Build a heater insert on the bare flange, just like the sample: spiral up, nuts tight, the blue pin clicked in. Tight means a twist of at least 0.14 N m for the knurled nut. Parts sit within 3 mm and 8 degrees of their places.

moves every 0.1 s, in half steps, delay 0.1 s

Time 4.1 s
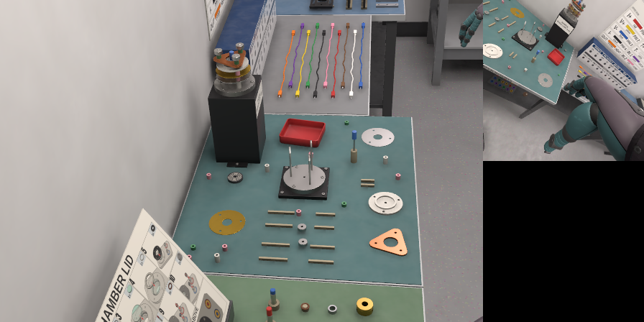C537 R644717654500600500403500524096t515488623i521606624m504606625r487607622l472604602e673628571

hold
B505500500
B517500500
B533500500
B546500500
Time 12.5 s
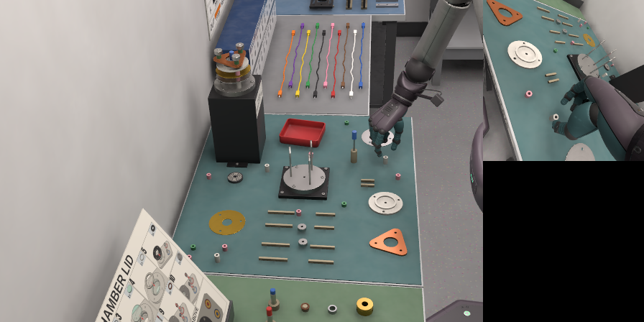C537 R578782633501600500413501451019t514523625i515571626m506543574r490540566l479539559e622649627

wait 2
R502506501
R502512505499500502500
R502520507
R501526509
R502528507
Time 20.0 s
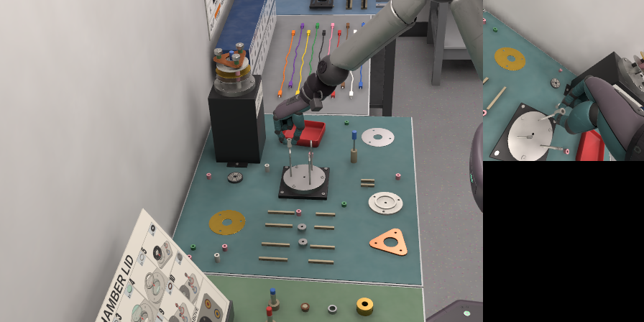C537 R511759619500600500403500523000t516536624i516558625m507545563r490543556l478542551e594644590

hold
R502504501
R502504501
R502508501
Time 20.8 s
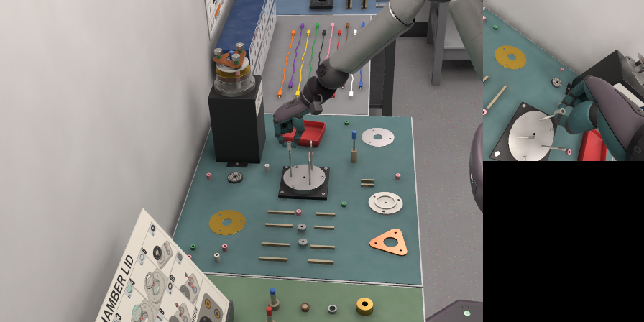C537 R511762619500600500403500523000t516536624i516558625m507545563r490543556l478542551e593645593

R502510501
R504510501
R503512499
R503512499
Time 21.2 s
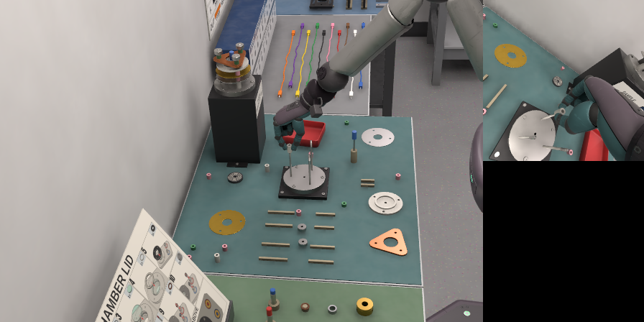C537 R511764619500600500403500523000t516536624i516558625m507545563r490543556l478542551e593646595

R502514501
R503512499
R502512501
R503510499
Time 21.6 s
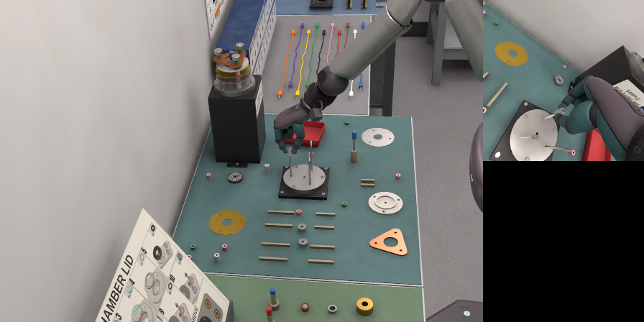C537 R511766619500600500403500523000t516536624i516558625m507545563r490543556l478542551e592647598

R503512499
R503512499t501514496
R503512499
R502512501
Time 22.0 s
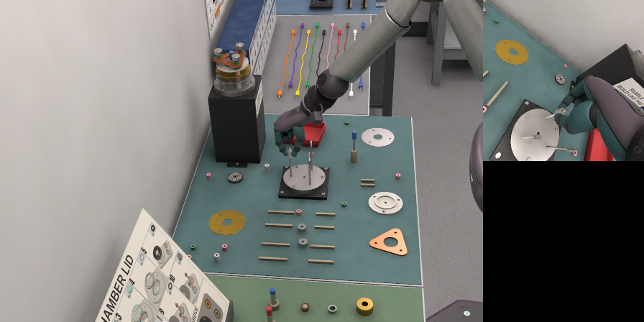C537 R511769619500600500403500523000t515536624i516558625m507545563r490543556l478542551e592648601

R502510501
R502510501
R502512501
R502512501
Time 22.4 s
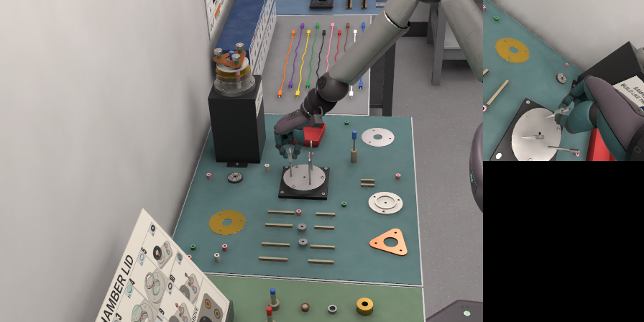C537 R511771619500600500403500523000t515536624i516558625m507545563r490543556l478542551e591650603

R502510501
hold
R503500499
hold
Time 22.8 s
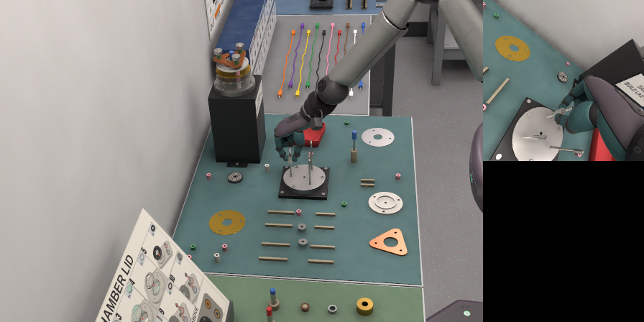C537 R511772619500600500403500523000t515536624i516558625m507545563r490543556l478542551e591651605

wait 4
R504500499
hold
hold
hold
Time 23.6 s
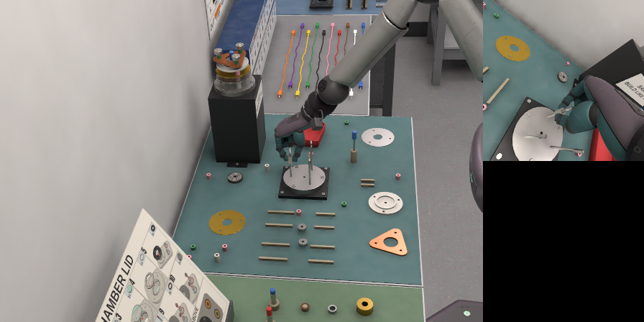C537 R511772619500600500403500523000t515536624i516558625m507545563r490543556l478542551e591651605

R503496499t501507498i501493498
R503494499t500499500i500499500
R503488499t500498500i500502500
R502480501t500496500i500504500
R502466501t500489499i499510499m500500502r500499502l500499502
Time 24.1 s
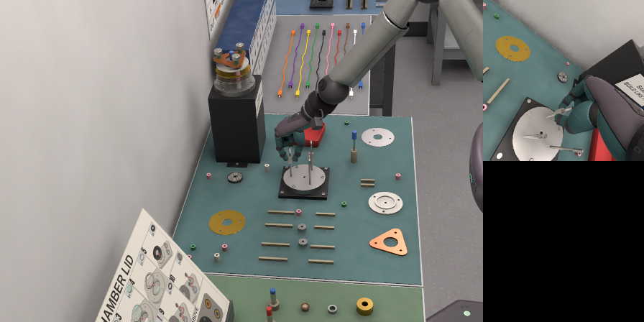C537 R511771619500600500403500523003t515534625i516560626m507545563r490543556l478542551e592649603

R502452501t500490500i499511500m500501504r500498506l500499504
R503440499t500493500i499507500m500499504r500499504l500499503e504470418
R502436501i500502500m500498508r500499503l501499505e506472419
R500452500m500499506r500499505e506482443
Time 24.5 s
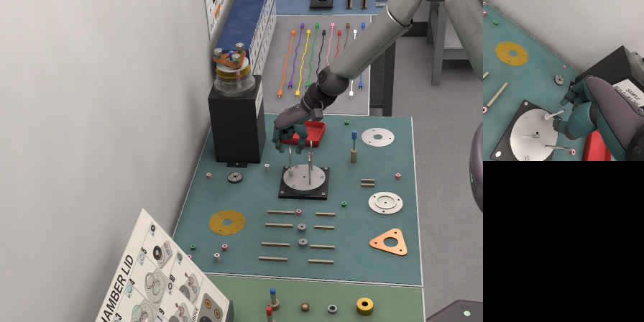C537 R511763619500600500403500523018t515524624i515570625m507545567r490541560l478540555e593645592

R500474500i500499500m500500505l501499504e503492474
Rr500500504e499498491
R502498501m500500502
Rl500500501
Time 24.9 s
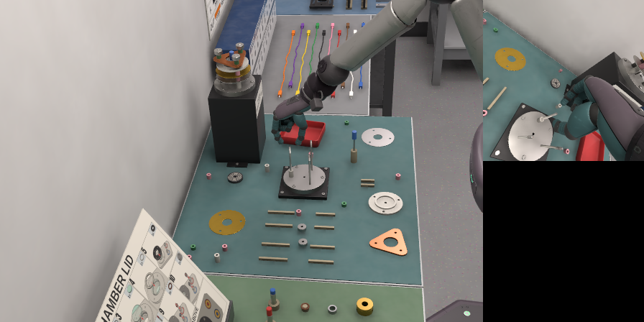C537 R511759619500600500403500523017t515524624i515569625m507544573r490540565l479539559e594643588

R504498501500502500500
R502494501500506500500
R499490502500512500500
R496484501500522500500
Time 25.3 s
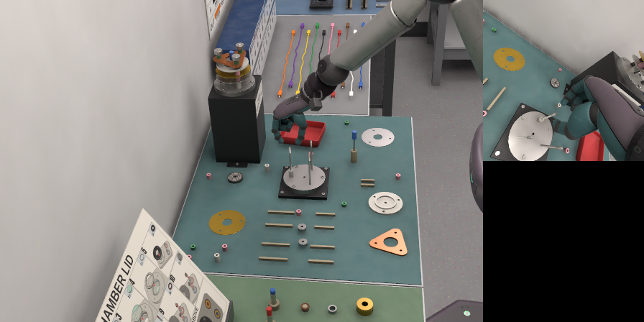C537 R511758619500600500404500527017t515524624i515569625m507544574r490540566l479539560e593643586

R495480502500532500500
R493482502500540500500
R492488504501542498500
R492494504501544498500
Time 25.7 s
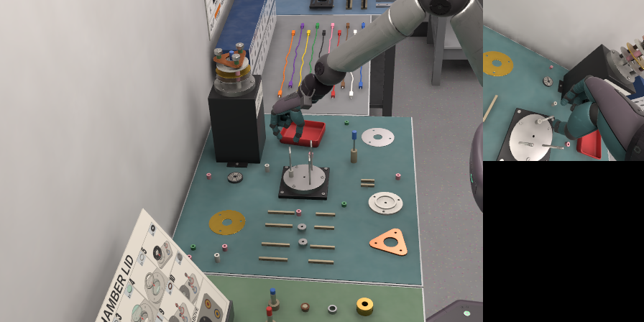C537 R510755619500600499412501547017t515524624i515569625m507544574r490540566l479539560e589645570

R492494505502544501500
R494496506502546501500
R494496506502546501500
R494498504500546500500
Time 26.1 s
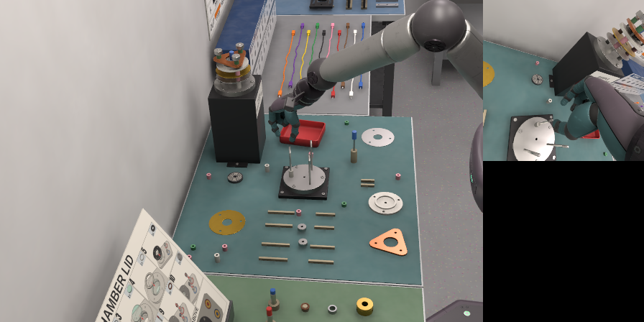C537 R508755620500600500428500569017t515524624i515569625m507544574r490540566l479539560e582655550

R494496504500544500500
R494496506500544500500
R494496506500544500500
R494498506502546501500
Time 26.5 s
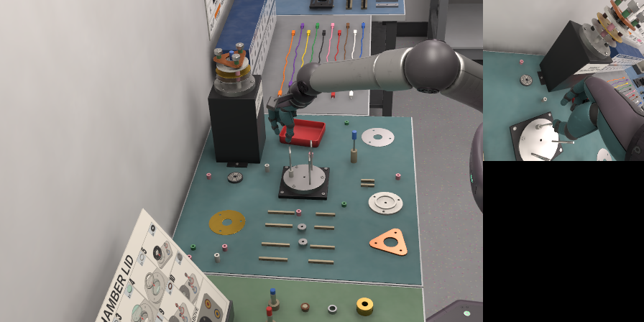C537 R506754621500600499449501586017t515524624i515569625m507544574r490540566l479539560e577669537

R496498505502546501500
R496500505500544500500
R495498507500544500500
R493498508500544500500e473568492
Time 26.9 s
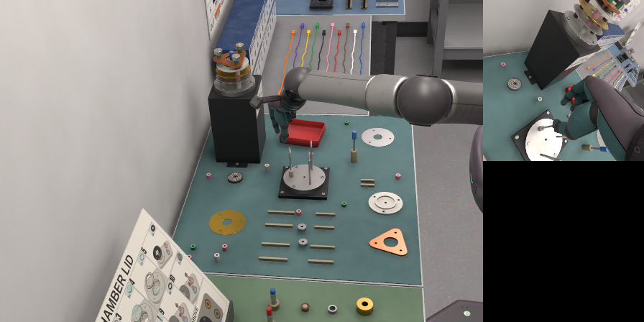C537 R505754621500600500475500597017t515524624i515569625m507544574r490540566l479539560e572682531

R494498506500544500500
R494500506500544500500
R495498507500544500500
R495498507500544500500
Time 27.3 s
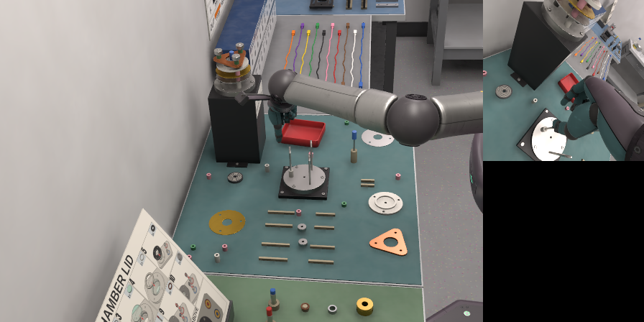C537 R503754622500600500502500600017t515524624i515569625m507544574r490540566l479539560e568692532

R494498506500544500500
R494498506500544500500
R492500510498546499500
R488508521498546499500
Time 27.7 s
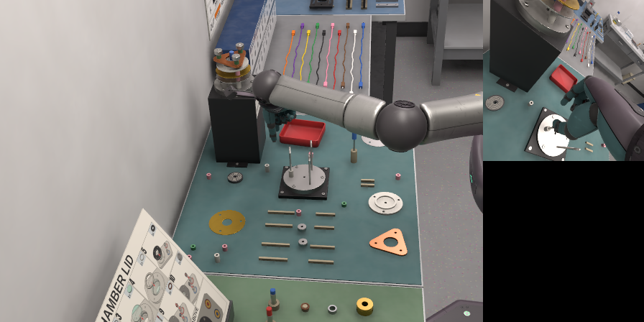C537 R502754623500600501529500596017t515524624i515569625m507544574r490540566l479539560e563697537

R483518534498544499500
R477534547500540500500
R474546552499534502500
R480560544499524502500e473552580
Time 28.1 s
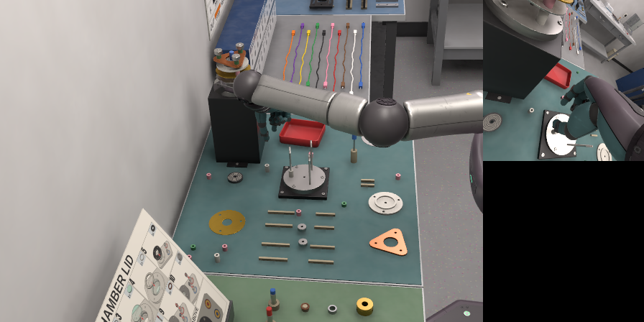C537 R497759630500600501553499585017t515524624i515569625m507544574r490540566l479539560e557703552

R486570531499514502500
R495576515500506500500
R499578508
R501574504
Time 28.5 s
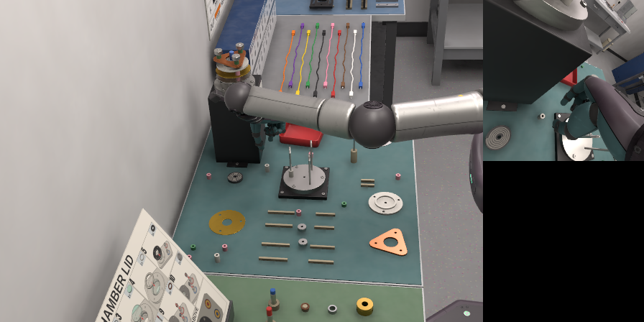C537 R495772634500600501558499581017t515524624i515569625m507544574r490540566l479539560e554712560

R501564504
R501546503
R501528503
R502512501
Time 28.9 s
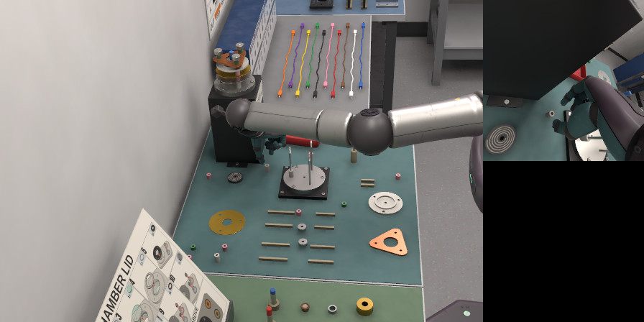C537 R495782634500600500558499581017t515524624i515569625m507544574r490540566l479539560e554716561

hold
hold
hold
R503508503
R502518505
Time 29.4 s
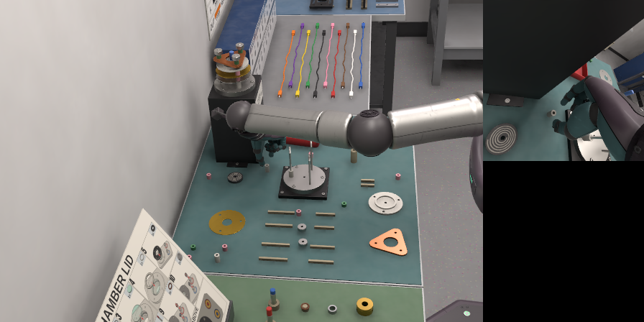C537 R495783634500600500558500581017t515524624i515569625m507544574r490540566l479539560e554717561

R502532505
R502538505
R501534503
R501524503
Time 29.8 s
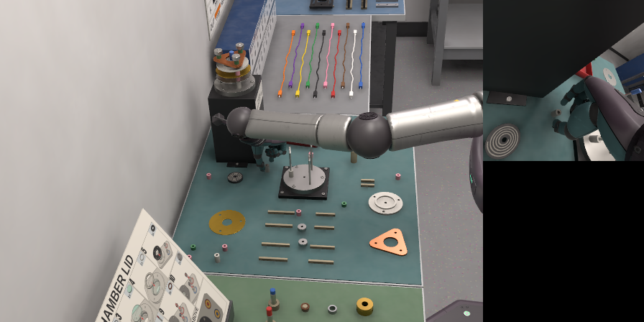C537 R495789635500600500558500581017t515524624i515569625m507544574r490540566l479539560e554720563

R502514501
hold
hold
Rt500505500i500495500
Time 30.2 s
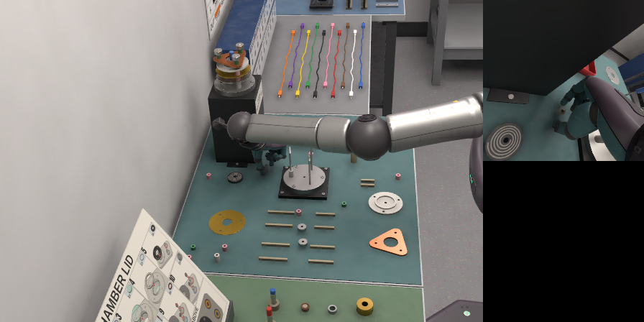C537 R495791635500600500558500581017t515524624i515569625m507544574r490540566l479539560e554721563

hold
Rt500505500i500494500
Rt500505500i500494500
Rt500504500i500494500
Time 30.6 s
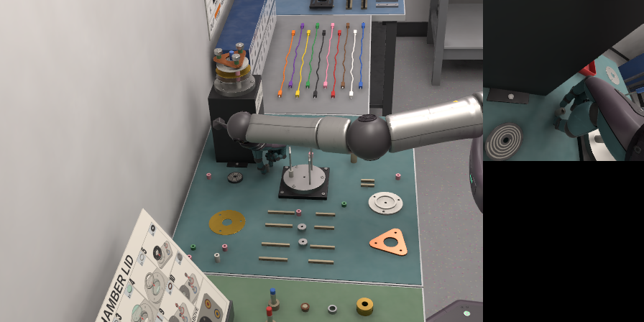C537 R495791635500600500558500581008t515530624i515563626m507544574r490540566l479539560e554721563

Rt500504500i501494500
Rt500505500i501494500
Rt500505500i501494500
Rt500502499i500496499
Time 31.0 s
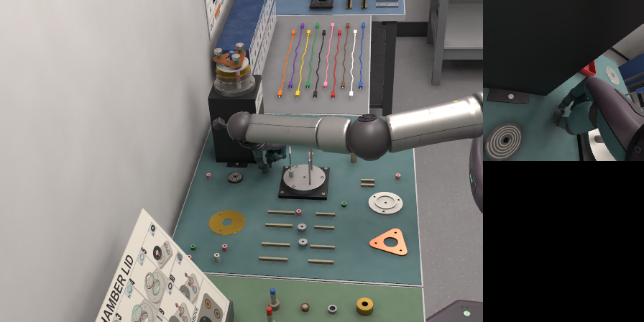C537 R495791635500600500558500581002t515533625i516558626m507544574r490540566l479539560e554721563

Rt501507497i501491496m500500498r500500499l500500498
Rt501513495i502487494m500500497r500500497l501500497
Rt502515495i502487495m500500497
Rt502515495m500500497r500500497l501501497
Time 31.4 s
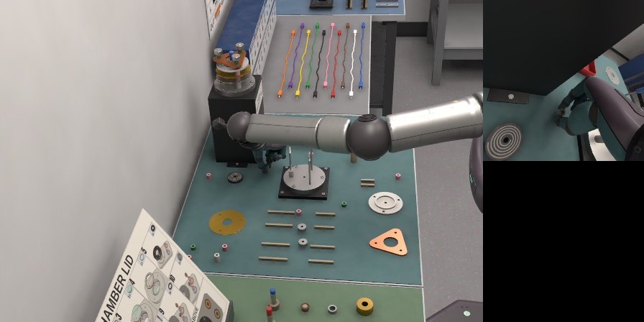C537 R495791635500600500558500581001t514534624i516556625m507544571r490540563l479539557e554721563

Rm500500497r500500497
R504496501i502487495m500500497l500500498
R504492501m500500497r500500497l500500498
R502484501e500500500
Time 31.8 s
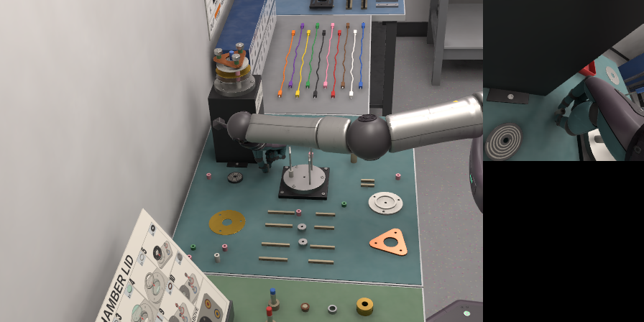C537 R495791635500600500558500581001t514535624i516556625m507544568r490540560l479540554e554721563

R502472501m500500497r500501497l500501498e501494498
R502458501e499486497
R504440499t503513496m500500497r500501498l500501498
R505426498
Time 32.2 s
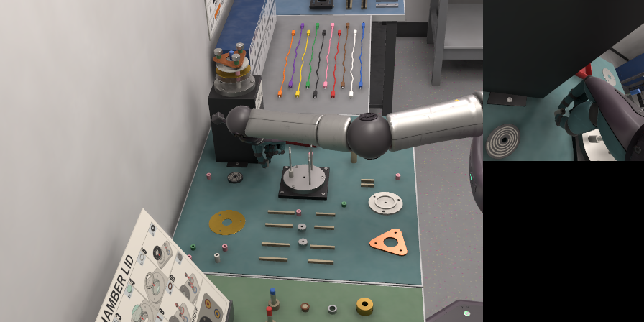C537 R495784635500600500558500581001t515535624i516556625m507544565r490541558l478541552e554718562

R506410496
R506402494m500501498r500501499l500501499
R511402487498496499500
R516408480498490499500e513454460
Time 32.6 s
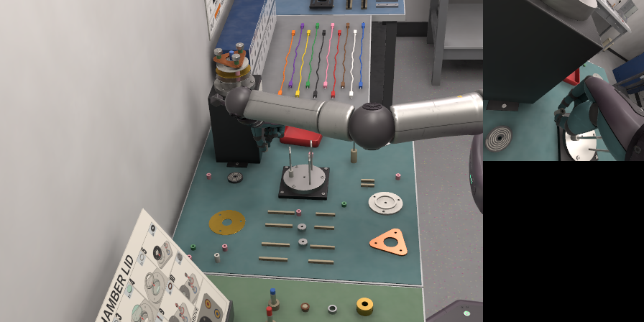C537 R496768634500600500558500582001t515534624i516556625m507545563r490542556l478542551e555709559

R525424467500480500500r499502499e521458431
R531438456500470500500e530458413
R535454451500462500500e537458405
R535464455500460500500
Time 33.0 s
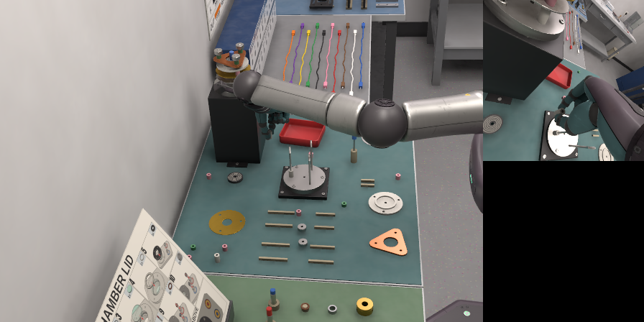C537 R500756627500600500544500590001t515534624i516556625m507545562r490543556l478542551e560701544

R535478464500458500500
R534490472500458500500
R534496476501458498500
R533498480502458501500
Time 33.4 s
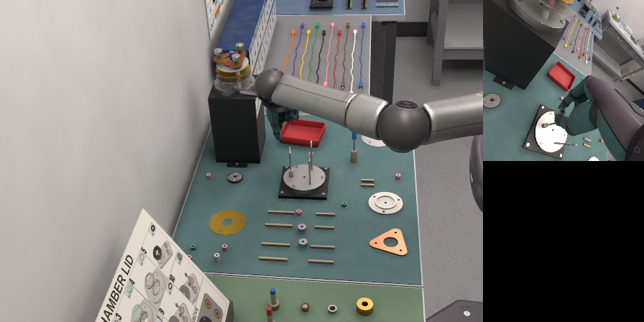C537 R506753621500600499519501598001t515534624i516556625m507545562r490543556l478542551e567694532

R533500480502458501500
R531500479500458500500
R531500479500458500500e541458470
R530500481500458500500
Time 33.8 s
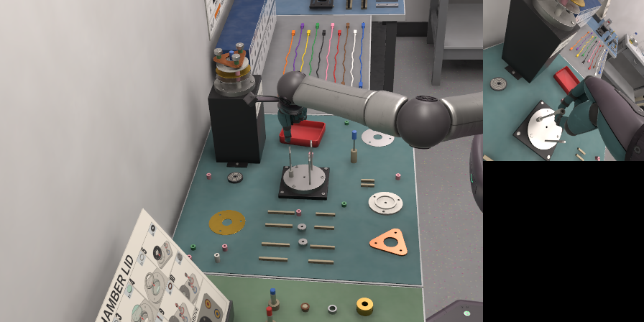C537 R511753617500600500493500600001t515534624i516556625m507545562r490543556l478542551e575686525

R532500482502458501500
R530498481500458500500
R531500479500458500500
R530500481500458500500
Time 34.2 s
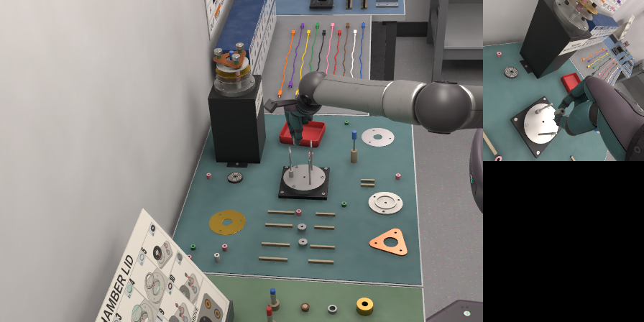C537 R516754613500600500467500594001t515534624i516556625m507545562r490543556l478542551e582675524

R530502481500460500500
R530502483500462500500
R526508486500470500500
R523510489499478502500
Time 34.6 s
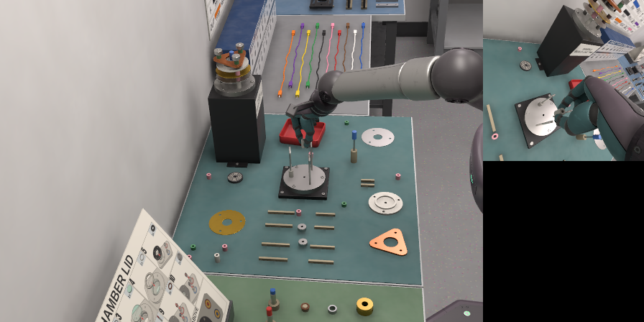C537 R521754610500600500446500584001t515534624i516556625m507545562r490543556l478542551e589662529

R517510494499488502500
R511508498500494500500
hold
hold
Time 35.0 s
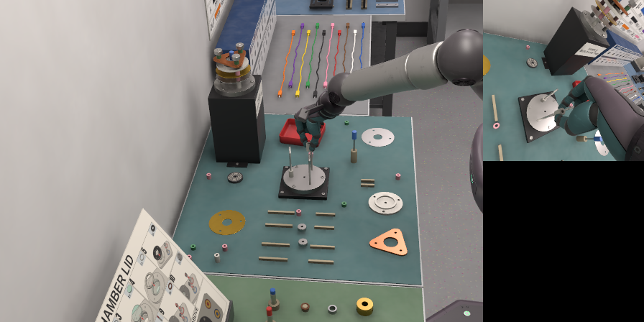C537 R523756609500600500441500581001t515534624i516556625m507545562r490543556l478542551e591658532

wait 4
R501498503
hold
hold
hold
R503500503
R501504503
R501508503
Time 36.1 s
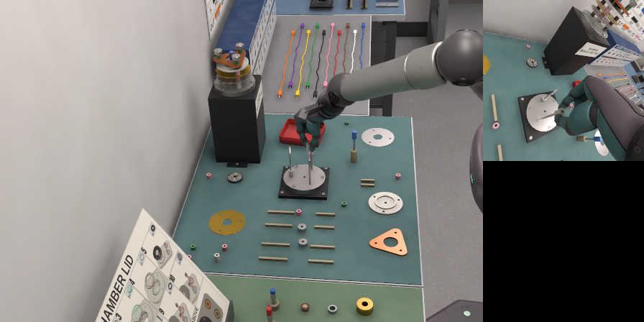C537 R523756609500600500441500581001t515534624i516556625m507545562r490543556l478542551e590658532

R501510503
R501510503
hold
R502504501
